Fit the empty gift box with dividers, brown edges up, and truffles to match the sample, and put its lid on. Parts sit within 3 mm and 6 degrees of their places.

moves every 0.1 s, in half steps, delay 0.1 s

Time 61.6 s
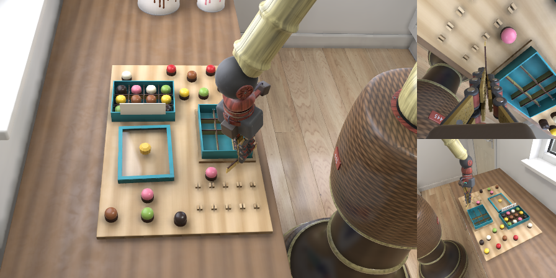C547 R534709438518597516427503568001e576553437

R487494537502538496500
R489496537503540494500
R487496535503540494500
R487496537505538494500
R489494537505538494500
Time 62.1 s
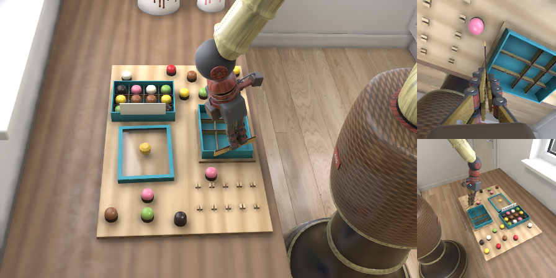C547 R529709448528595510458503591001e570556444

R489494537505538494500
R489496535507536495500
R489498535507534493500
R489502529507532493500
R492506523504524496500
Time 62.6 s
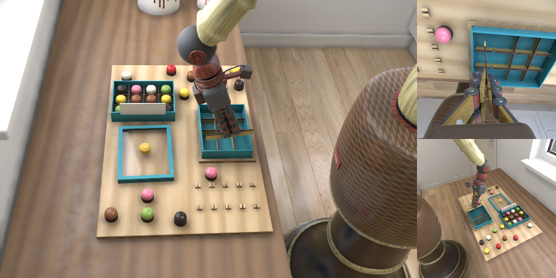C547 R526709456536593504488500599001e565560451

R499508514502512498500
hold
R502500502500502500500
R502498500
hold
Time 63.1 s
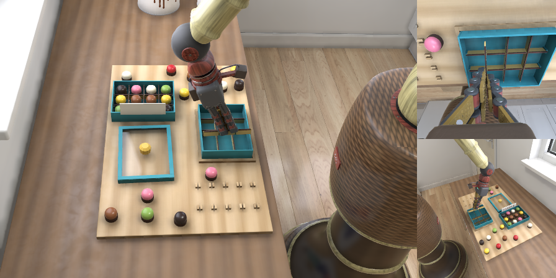C547 R525710458537593503492500600001e563562452

hold
R502502500
R502508500500498498500
R500512500
R500510500
R500508502500500502500
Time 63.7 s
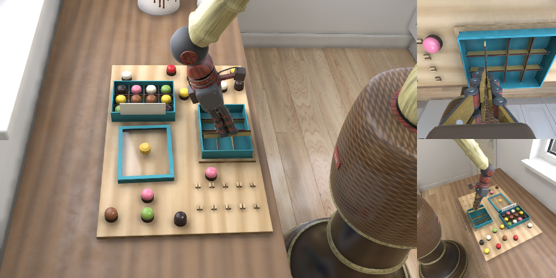C547 R525713457538593504491500600001e562564452

R502508502500500504500
R504508502499500508500
R504508500499500512500
R504508500499500510500
R504508502499500506500
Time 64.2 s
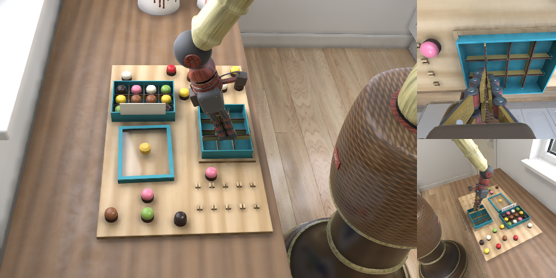C547 R525715457532595503491500600001e563563452

R502508502
R502504504
R502502502
R502504500
hold
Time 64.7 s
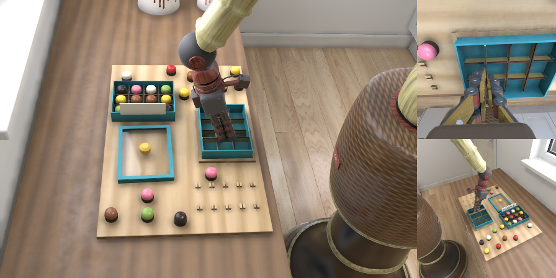C547 R525718458531595503491500600001e563564452

hold
hold
hold
R502504500
R502512500498500502500
R502514500
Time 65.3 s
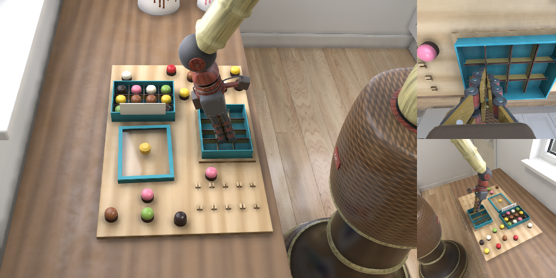C547 R525719457531595503491500600001e562566452

R502508502500500500510
R502502502500500500503
hold
hold
hold
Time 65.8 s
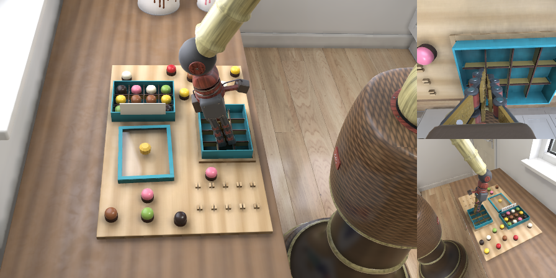C547 R525721458530595502491500600004e561567453

hold
hold
hold
R500488500
R496474502500500500530
R488456503
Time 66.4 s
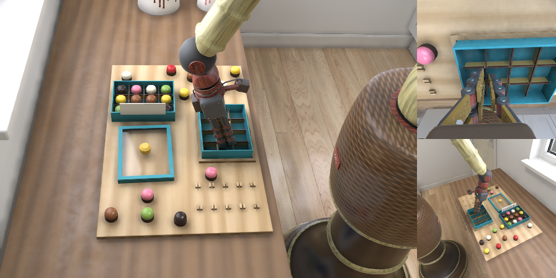C547 R525719457530595502491500600008e562565453

R483444508500500502500
R477448528499500506500
R477464552499500510500
R477482576499500514500
R479494592499500516500
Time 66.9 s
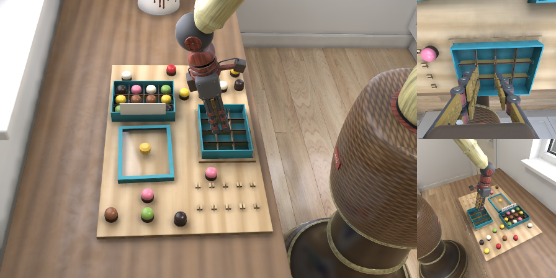C547 R518709469523597502491501600038e567559457

R481500599500500518500
R479502598500500518500
R479502598500500520500
R479504596500500520500
R482512591500500518500
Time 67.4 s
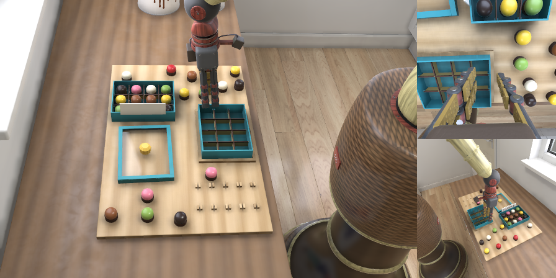C547 R512711494507600500491501600038e570560471

R482518583501500516500
R486520561501500512500
R492516539501500508500
R497508516
hold
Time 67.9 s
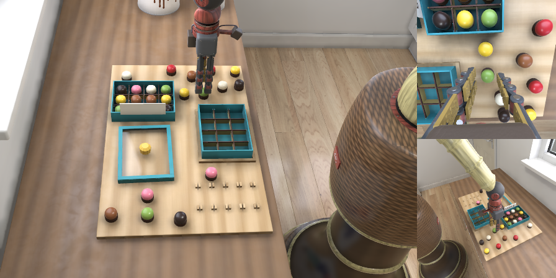C547 R509715506500600500491500600038e570564480

hold
hold
hold
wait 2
R502496496
hold
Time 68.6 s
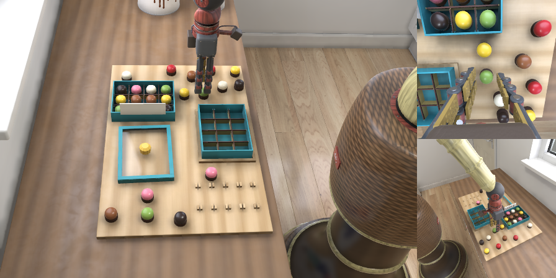C547 R509715506499600500491500600038e570564480

hold
hold
R502502498
R502508498
R502516498
R502518498
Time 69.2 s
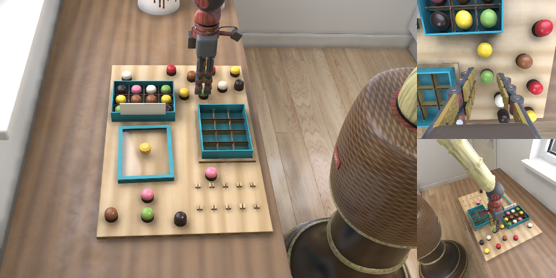C547 R509717506500600500491500600038e569565480

R502518498
R502512498
R502506498
hold
hold
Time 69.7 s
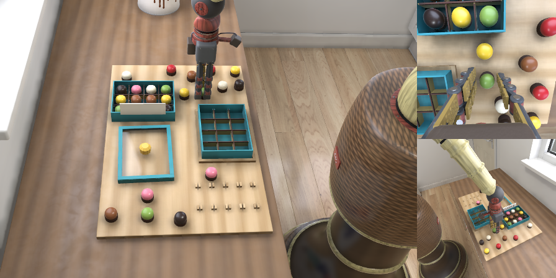C547 R509721506500600500491500600038e567567481

R502496500500500500487
hold
hold
hold
hold
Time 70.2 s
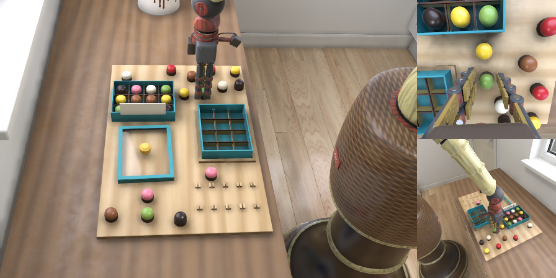C547 R509721506500600500491500600033e567567481

hold
hold
hold
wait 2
R505484492
R507472485498500502500
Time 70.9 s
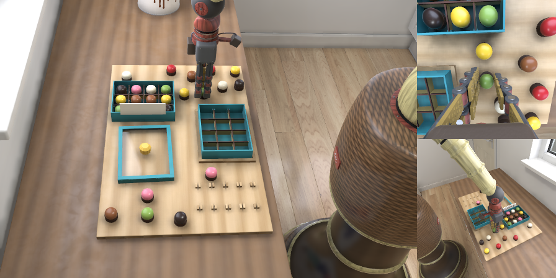C547 R509721506500600500491500600027e568567480

R517454465496500502500
R529444444492500499500
R537444425488500499500
R542458412484500499500
R549476404482500498500
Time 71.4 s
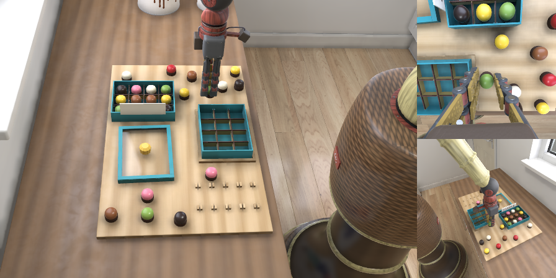C547 R516709491499600492491508599027e576556474

R549488400480500498500
R552496398480500498500
R552500398480500498500
R549502400482500498500
R547504406482500498500
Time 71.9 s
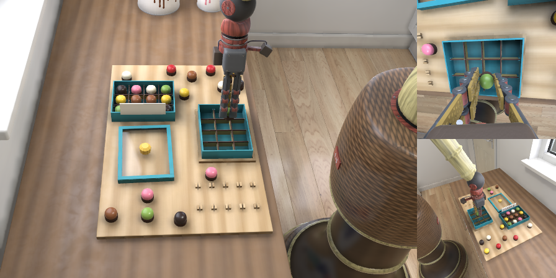C547 R528708469500598479491521597027e582551466

R537506427486500499500
R527508452488500499500
R512504477
hold
hold
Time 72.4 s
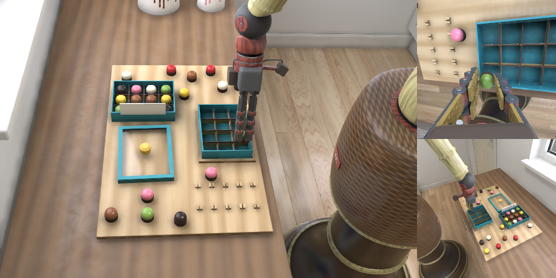C547 R535710455501596470492530595027e583552463

hold
hold
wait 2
R502498502
hold
hold
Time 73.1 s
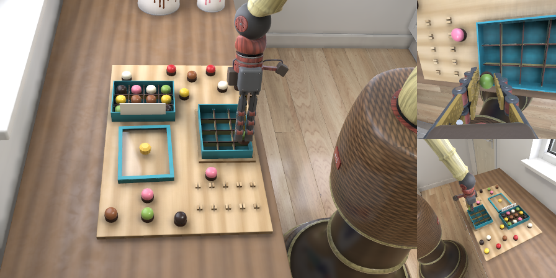C547 R535710456502595470492530595027e582552464

hold
R502506500
R502516500
R502528500
R502530502
R502526502
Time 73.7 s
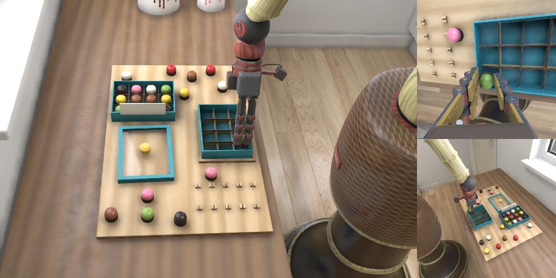C547 R535716456502595470492530595027e579556465

R502514502500500500505
R502504500
hold
hold
hold
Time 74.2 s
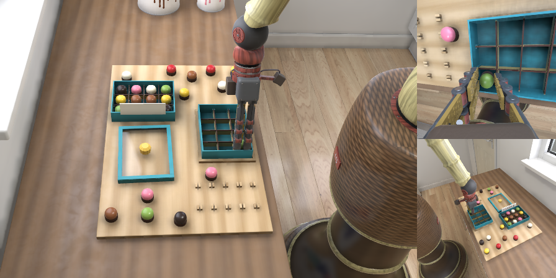C547 R535718456502595470492530595032e578557465

hold
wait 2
R500486502502500500506
R498474502
R487460489504500500500
R477458468506500501500
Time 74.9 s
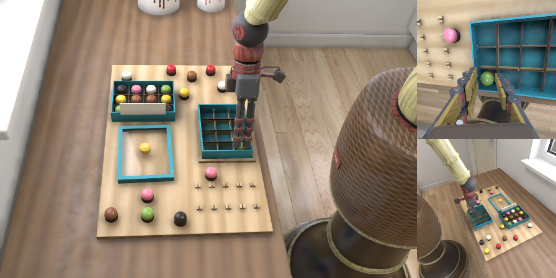C547 R534713455502596471492529595037e580554463

R460468438510500501500
R448484415512500501500
R443494402514500501500
R441496400514500501500
R443494400514500501500
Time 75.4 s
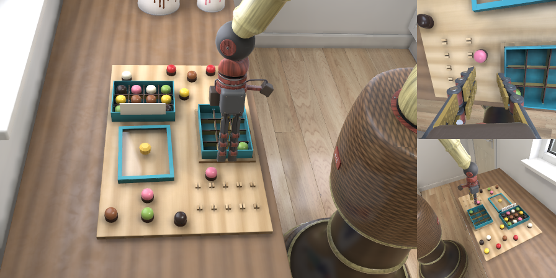C547 R519710431501599484492516598038e576552447

R443494402514500503500
R443496404514500503500
R443500404514500501500
R444510408512500501500
R449522417512500503500
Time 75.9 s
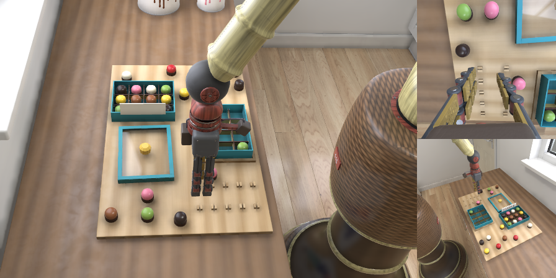C547 R506710408500600496491504600038e569558428

R464524438508500503500
R475518462504500502500
R489506485
R498500498500500502500
hold
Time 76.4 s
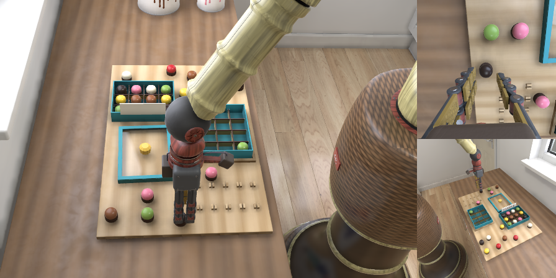C547 R500715398499600500491500600038e565564421

hold
hold
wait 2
R502496504
hold
hold
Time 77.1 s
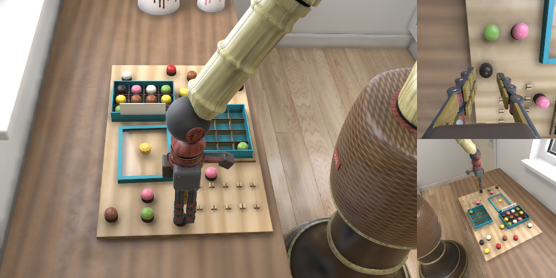C547 R500715399499600500491500600038e565564421

hold
R502502500
R504508500
R504516500
R504520500498500500500
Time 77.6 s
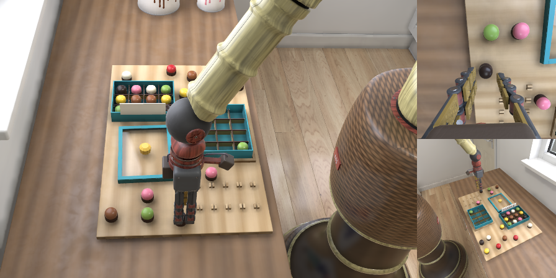C547 R501717398499600500491500600038e564565420

R502518500
R502512502
R502504502
hold
hold
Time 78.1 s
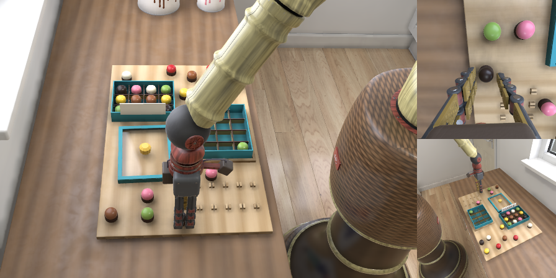C547 R501720398499600499491500600038e562568420

R502496500500500500487
hold
hold
hold
hold
hold
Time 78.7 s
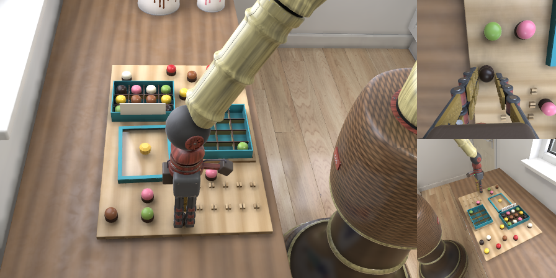C547 R501720398499600500491500600028e562568420

hold
hold
R503486508
R506474517498500500500
R514456539494500499500
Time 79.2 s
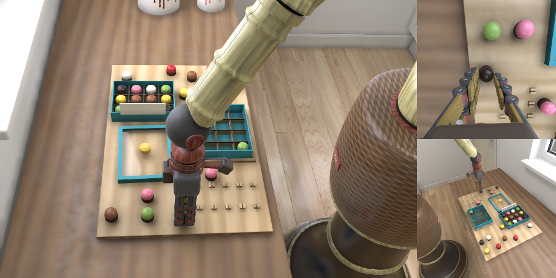C547 R501718400499600499491501600027e563566421

R524446565490500499500
R530446587486500499500
R533456597484500499500
R536476606484500499500
R536490608484500499500
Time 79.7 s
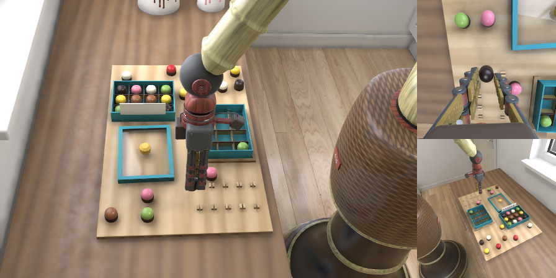C547 R507708421500599487491513599027e570555438

R538498610482500498500
R536498610482500498500
R534500606484500499500
R533504595486500497500
R526506571490500499500
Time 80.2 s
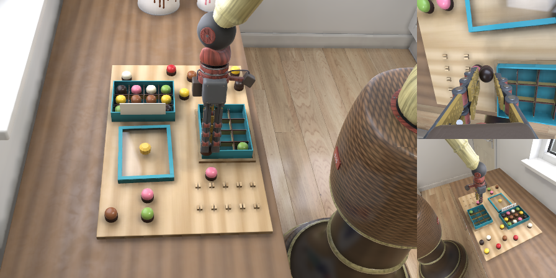C547 R515708448501596472492528596027e573555458

R516506546
R508502519
hold
hold
hold
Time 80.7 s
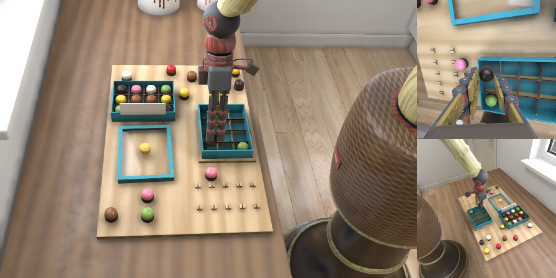C547 R517710454501596471492529595027e573556463

hold
hold
R502506500498500500500
R502518500
R502530500
R500532500
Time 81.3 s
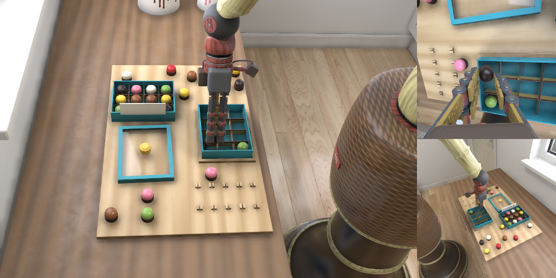C547 R517712454502595470492530595027e571559463

R502526500
R502516500500500500505
hold
hold
hold
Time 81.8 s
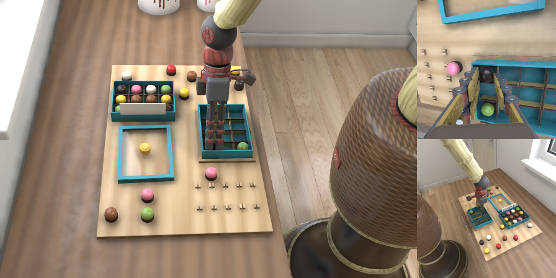C547 R517718454502595470492530595027e569562464

hold
hold
hold
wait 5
R502484502502500500506
R498472502502502500500
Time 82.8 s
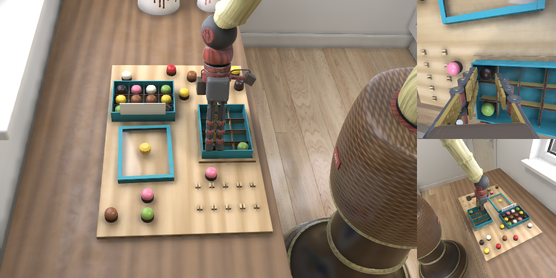C547 R517717454502595470492530595032e569561464

R485460487504508498500
R475460466507516495500
R458470438511526493500
R447484419513532491500
R440494406515536493500
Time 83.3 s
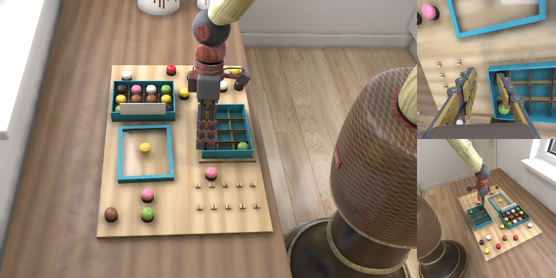C547 R507710441502598478512521597038e569557454

R438494406515538493500
R440494406514538495500
R442494408514538497500
R442496408514538497500
R442500408514538499500
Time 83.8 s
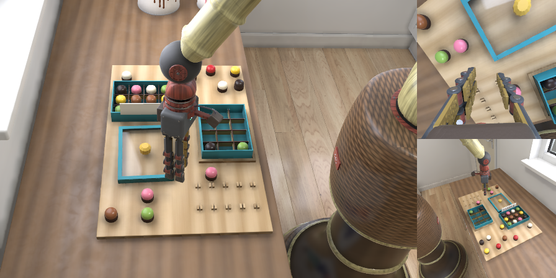C547 R494709418501600490541509591038e562561436

R442510410512538499500
R447520419512536501500
R459522440508528501500
R475518462506518503500
R490508483
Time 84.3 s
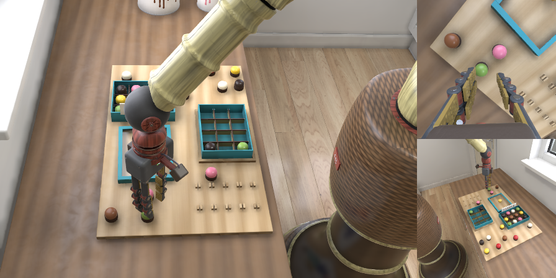C547 R481715399500600500564500577038e555572422

hold
hold
hold
hold
hold
R502496502
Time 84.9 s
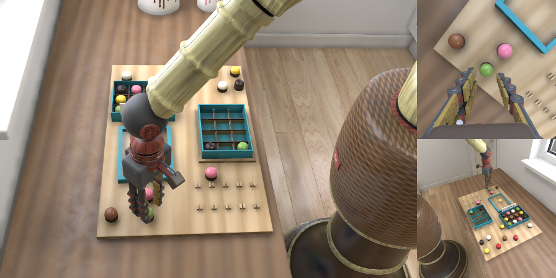C547 R481715398499600500564500577038e555572421

R502496504
hold
R502496502
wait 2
R502502502
R502508502
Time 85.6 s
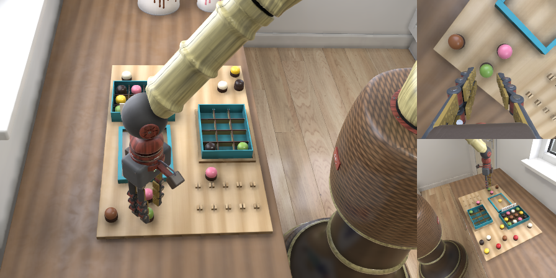C547 R481715399499600500564501577038e555573421

R502516502
R502520500
R504520500
R504514500
R502504502
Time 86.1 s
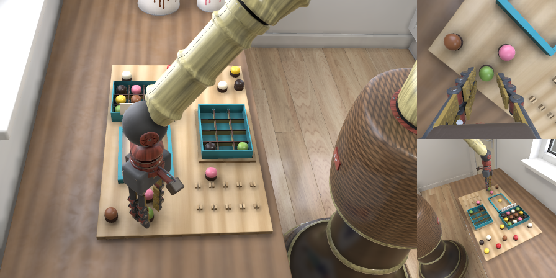C547 R481720399500600500564500577038e553576421

hold
hold
R502496502500500500487
hold
hold
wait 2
